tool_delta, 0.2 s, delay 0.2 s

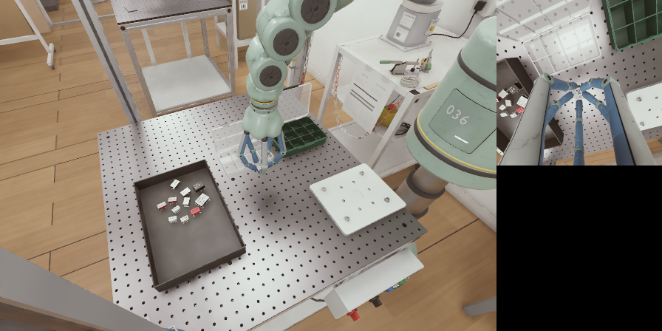R 33 519 436, 0 100 0, 65 0 -76, 21, tips 0 -16 191, 11 -4 190, 7 10 191, -12 17 190, -16 -5 192. Camera 1494, 0 77 64, 100 0 0

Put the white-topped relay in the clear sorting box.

R531436517500500499485t500509497i489503496m494492496r507490496l518506493
